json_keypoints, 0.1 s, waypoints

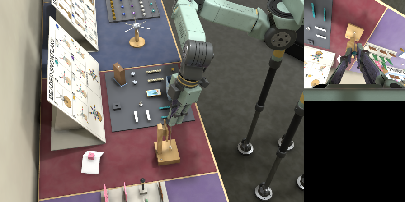R 687 306 189, 24 8 -97, -34 94 0, 13. Base. Camera 878 1019 1110, -11 -65 -75, -98 17 0
{"arm": {"points": [657.8, 295.7, 305.0, 692.1, 290.4, 189.0, 681.0, 321.2, 188.9]}, "base": [0.0, 0.0, 0.000]}

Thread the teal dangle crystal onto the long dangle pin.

{"arm": {"points": [638.8, 290.7, 289.6, 689.8, 292.5, 179.9, 679.5, 321.3, 179.9]}, "base": [0.4, -0.6, 0.001]}
